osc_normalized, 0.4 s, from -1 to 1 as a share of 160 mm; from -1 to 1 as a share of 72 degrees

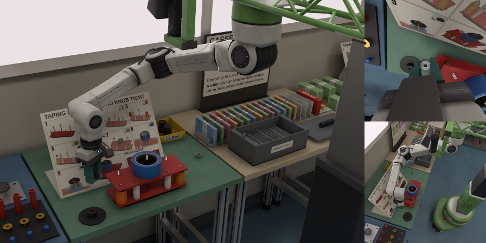R 590 413 93, 1 1 -100, 47 -88 -1, 26. Base. Camera -572 830 931, 74 -49 -46, -54 -84 4

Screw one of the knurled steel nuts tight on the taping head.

[-0.055, -0.436, 0.220, 0.002, 0.000, 0.449, 1.00, 0.000, 0.000, 0.000]
